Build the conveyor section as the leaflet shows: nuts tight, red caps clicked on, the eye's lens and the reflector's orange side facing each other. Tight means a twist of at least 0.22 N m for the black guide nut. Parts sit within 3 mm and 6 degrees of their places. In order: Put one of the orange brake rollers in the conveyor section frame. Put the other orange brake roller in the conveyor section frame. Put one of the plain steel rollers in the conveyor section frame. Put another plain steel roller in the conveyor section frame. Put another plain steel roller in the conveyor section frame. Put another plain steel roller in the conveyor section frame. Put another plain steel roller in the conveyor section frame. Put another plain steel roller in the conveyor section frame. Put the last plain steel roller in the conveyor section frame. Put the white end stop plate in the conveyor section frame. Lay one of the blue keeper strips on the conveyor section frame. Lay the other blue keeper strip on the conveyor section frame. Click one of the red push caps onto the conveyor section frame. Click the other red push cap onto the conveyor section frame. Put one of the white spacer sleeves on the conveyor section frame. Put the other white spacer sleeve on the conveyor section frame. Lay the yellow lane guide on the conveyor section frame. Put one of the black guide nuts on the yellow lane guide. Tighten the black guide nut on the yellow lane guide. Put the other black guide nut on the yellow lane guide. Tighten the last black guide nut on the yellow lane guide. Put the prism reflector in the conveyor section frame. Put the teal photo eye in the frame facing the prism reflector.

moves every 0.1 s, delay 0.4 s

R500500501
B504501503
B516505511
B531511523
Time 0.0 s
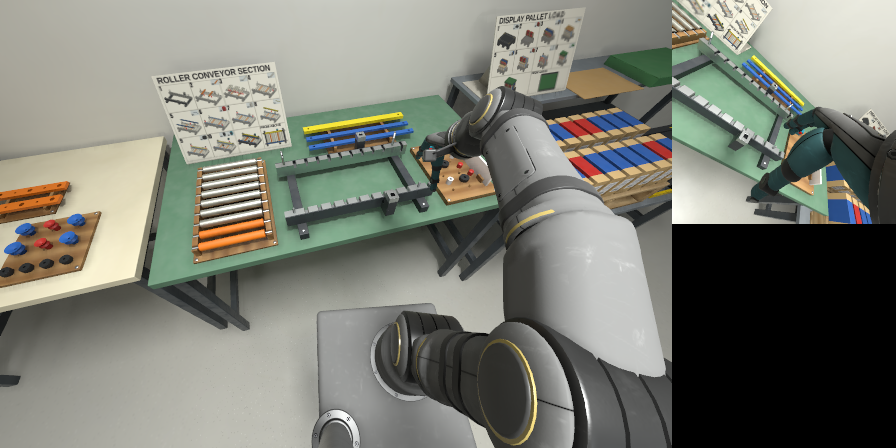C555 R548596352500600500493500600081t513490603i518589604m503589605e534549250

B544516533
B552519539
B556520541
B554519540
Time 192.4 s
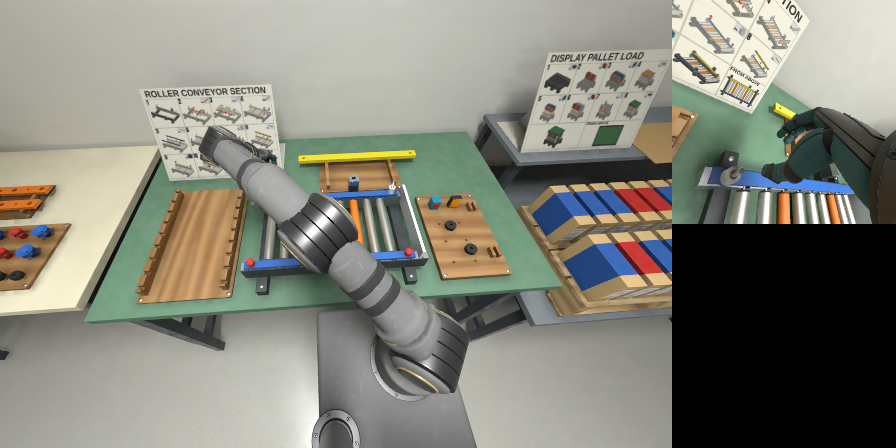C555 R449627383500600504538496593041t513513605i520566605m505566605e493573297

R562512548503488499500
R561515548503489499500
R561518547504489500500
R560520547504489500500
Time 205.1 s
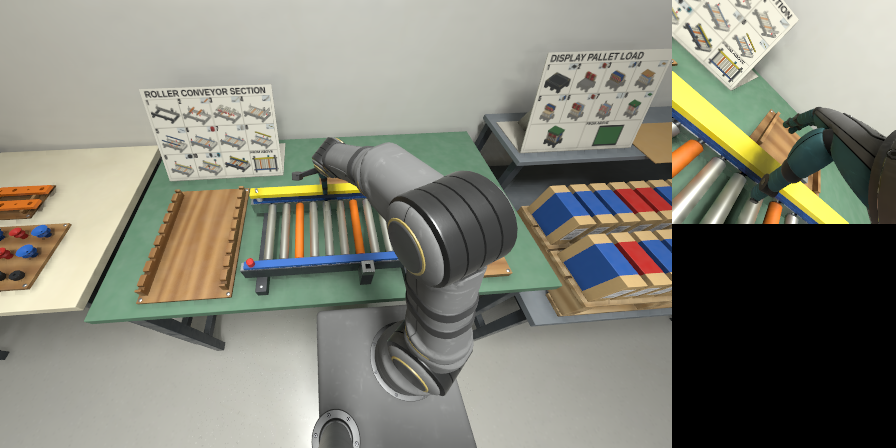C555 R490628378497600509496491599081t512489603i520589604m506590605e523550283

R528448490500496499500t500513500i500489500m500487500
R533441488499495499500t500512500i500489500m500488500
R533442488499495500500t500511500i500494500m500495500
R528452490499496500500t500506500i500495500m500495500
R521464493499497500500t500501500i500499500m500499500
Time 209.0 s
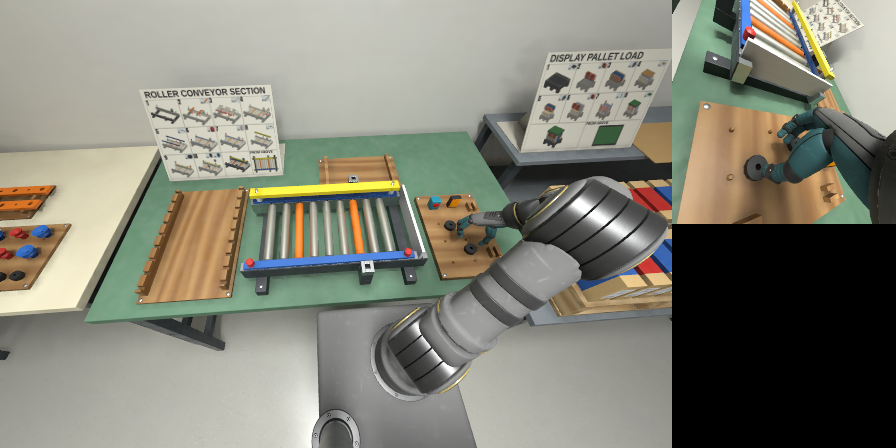C555 R594650341503600491421508561041t513513605i520566605m506567605e567559288

hold
hold
hold
hold
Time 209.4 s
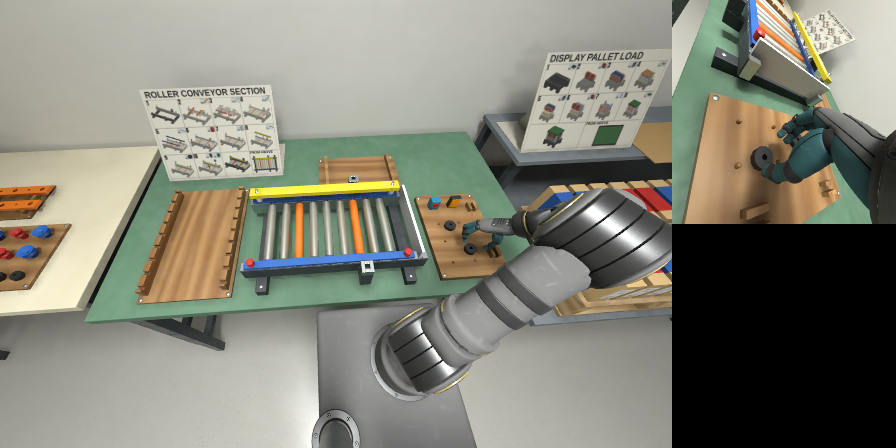C555 R597651338500600500419500559041t513513605i520566605m506567605e569560287

hold
R500506501
R501512501
R501517500
R501518500500500499500
R500517500
R500516500
hold
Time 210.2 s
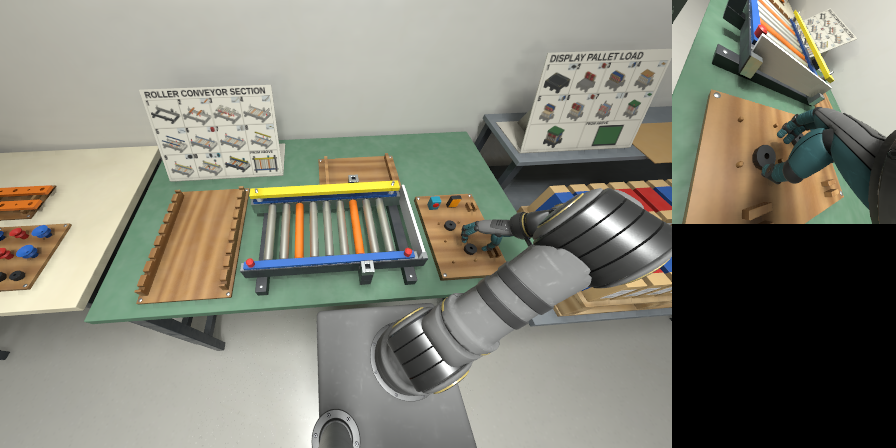C555 R597653339500600500419500559041t513513605i520566605m506567605e570560287

R500506500
hold
R499500501
hold
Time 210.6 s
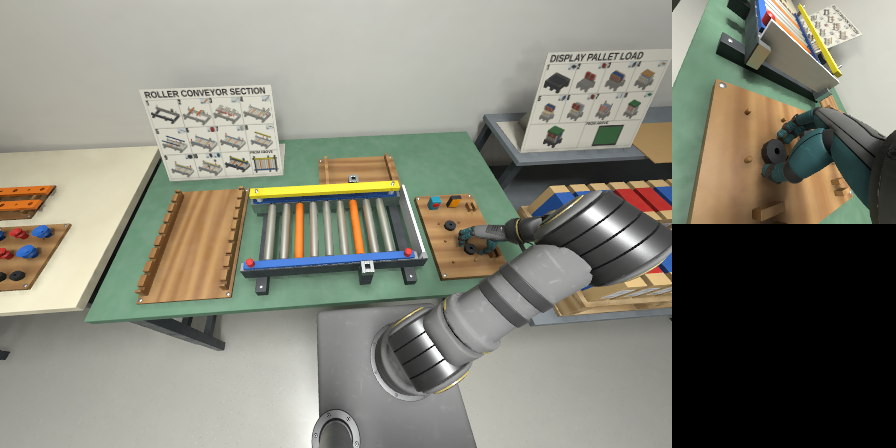C555 R597659338501600500419501559041t513513605i520566605m506567605e572562288

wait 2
R500500500t500503500i500497500m500498500
Rt500505500i500495500m500495500
Ri500495500
Rt500504500i500495500m500495500
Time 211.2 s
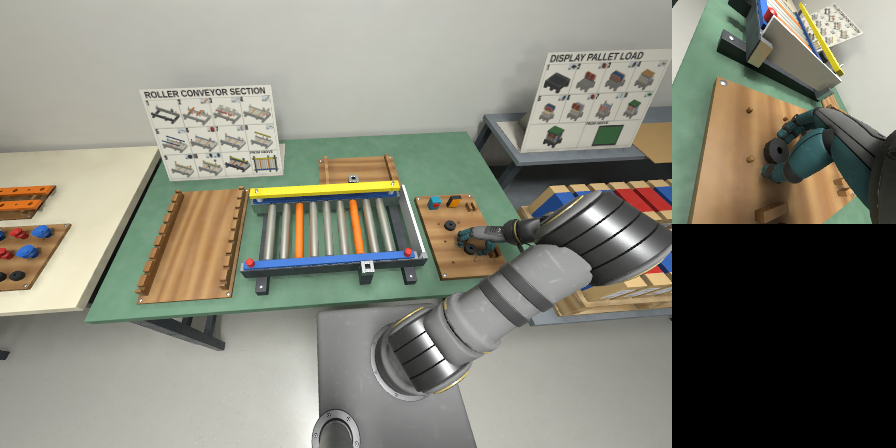C555 R597660338501600500419501559041t513513605i520566605m506567605e573563288

Rt500504500i500495500m500495500
Rt500504500i500495500m500495500
R500498501t500501500i500499500m499500500
R500491501t500507498i500498499m499498499
R498482502500498500500t501513497i499495498m500496498
R490472508500493500500t501517496i499492498m500493498
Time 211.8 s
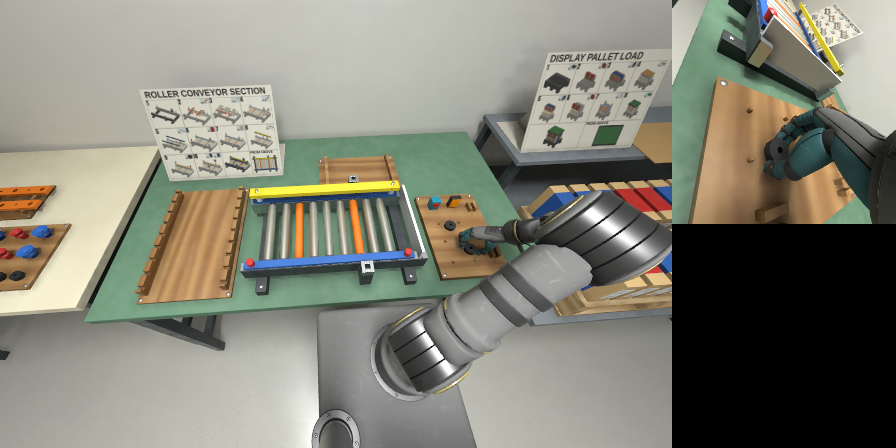C555 R597660338501600500419501559030t513518605i520560606m506560605e573563288

R479466517500487500500m500493498
R464464529500478501500i499491498m500492498
R453464537500472501500
R446465543500467501500
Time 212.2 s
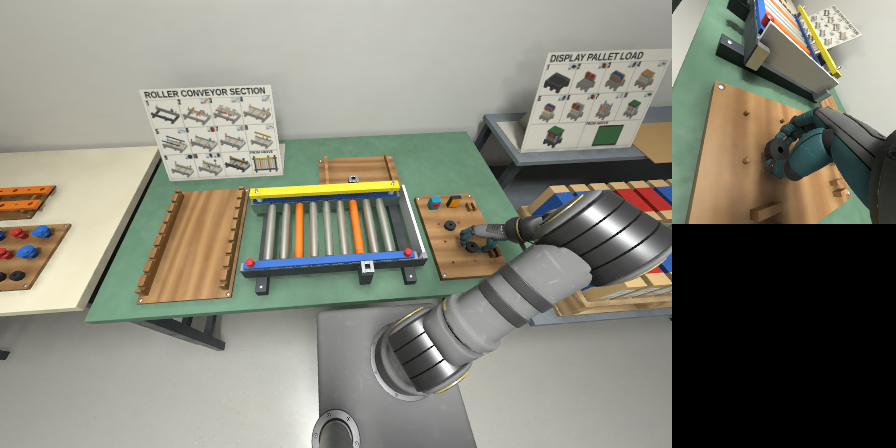C555 R597658339501600500419501558028t513519604i520559605m505560605e572562288

R443467545500465500500
R442470546500464500500
R441473546500464500500
R441475546500464501500
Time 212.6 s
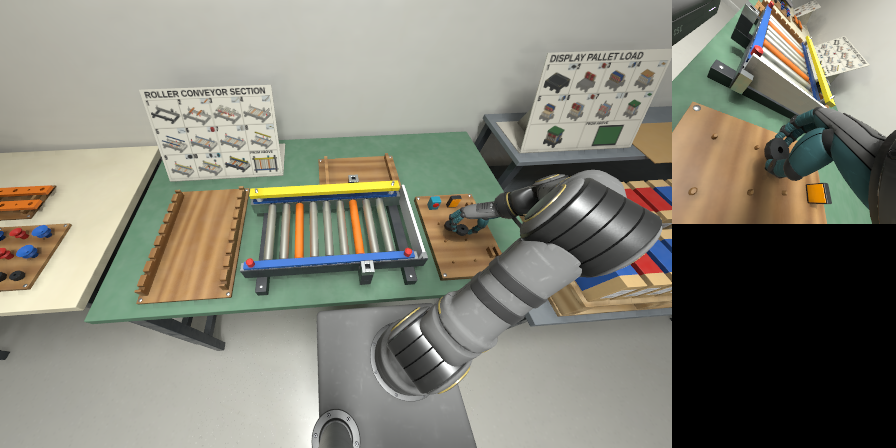C555 R585645348500600500407500536027t513520604i520559605m505559605e566559290

R441477546500465501500
R443481545500466501500
R447485542500468500500
R458493534500474500500
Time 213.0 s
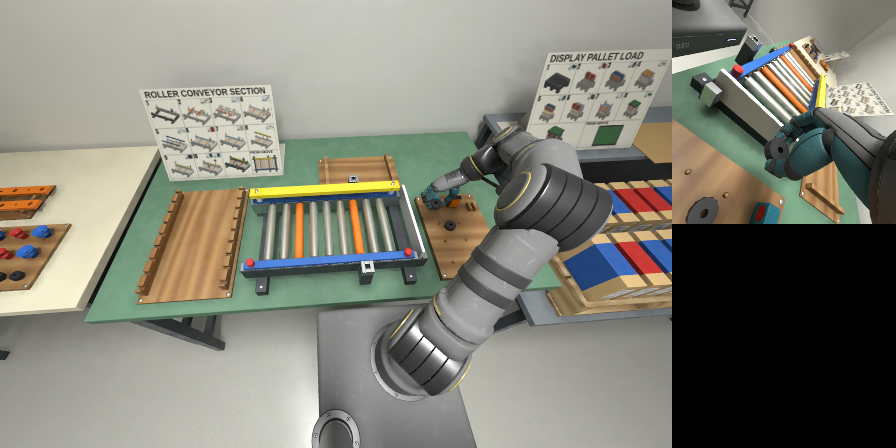C555 R569636361501600500400501500027t512520604i520559605m505559605e563562298

R469499524501482500500
R483502513501490500500
hold
R498500502
